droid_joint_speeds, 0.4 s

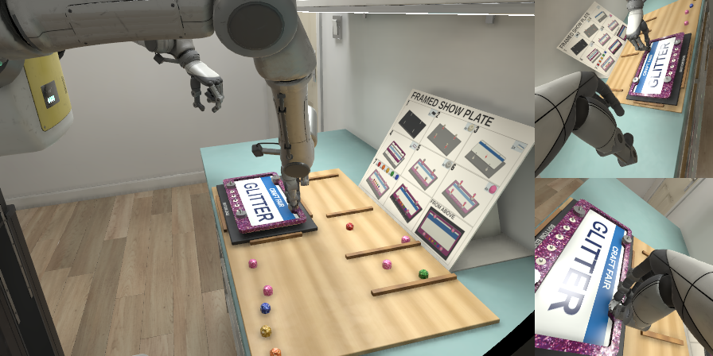R joints 90 33 -129 91 6 3 85, 583 8 60, 0 -4 -100, 22 97 -4, 1, tips 17 39 133, 25 60 133, 6 53 129, -11 44 65. L joints -18 96 1 137 83 -37 -2, 428 387 212, 0 0 -100, -71 71 0, 18, tips 16 -27 122, 17 -75 124, 7 -47 80, -11 -43 72. Torso joints 789. Base. Camera 364 -862 500, 17 91 -39, 98 -21 -7

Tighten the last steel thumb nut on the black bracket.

[-0.07, 0.06, 0.14, 0.39, 0.29, -0.99, 0.48, 1.00, -0.002, -0.017, 0.012, 0.002, 0.009, 0.005, -0.001, 0.008, 0.005, 0.000, 0.005, -0.008, -0.01, 0.00, 0.01, 0.00, 0.00, 0.00, -0.01, 0.83, 0.000, 0.000, 0.000, 0.000, 0.000, 0.000, 0.000, 0.000, 0.000, 0.000, 0.000, 0.000, 0.000, 0.000, 0.000, 0.000]
